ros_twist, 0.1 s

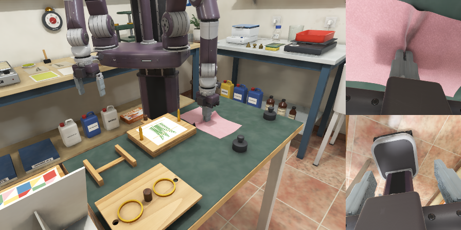R 328 -122 160, 0 0 -100, 0 -100 0, 94. L 202 357 14, 0 0 -100, -56 -83 0, 2. Base. Camera 1038 473 490, -83 -28 -48, -29 96 -5

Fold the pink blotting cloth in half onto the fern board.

right_twist: {linear: {x: 0.002, y: 0.003, z: 0.000}, angular: {x: 0.00, y: 0.00, z: 0.00}}
right_gripper: {position: 0.094}
left_twist: {linear: {x: -0.002, y: 0.002, z: 0.072}, angular: {x: 0.00, y: 0.00, z: 0.00}}
left_gripper: {position: 0.003}
cmd_vel: {linear: {x: 0.000, y: 0.000}, angular: {z: 0.00}}
